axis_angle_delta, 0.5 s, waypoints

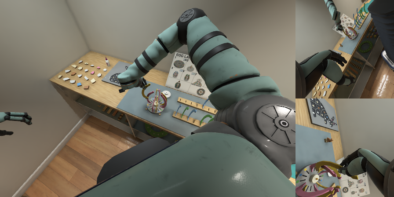R 442 -188 243, -17 -41 -90, 89 -45 4, 1, tips 13 33 105, 18 47 105, 3 45 106. L 383 367 334, 0 -2 -100, -34 94 -2, 46, tips 12 -10 104, 18 -69 106, 3 -69 106. Base. Head -25 55. Camera 58 -28 710, 52 -24 -82, -42 -91 0

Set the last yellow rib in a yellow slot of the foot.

right position: -0.3 -0.3 -6.4; rotation: 0.64 -0.24 0.73 0.8; gripper: 0.0; thumb: 0.0 0.4 -0.1; index: 0.0 -0.2 0.0; middle: 0.0 -0.1 -0.1
left position: 0.0 0.0 0.0; gripper: 4.6; thumb: 0.0 0.0 0.0; index: 0.0 0.0 0.0; middle: 0.0 0.0 0.0
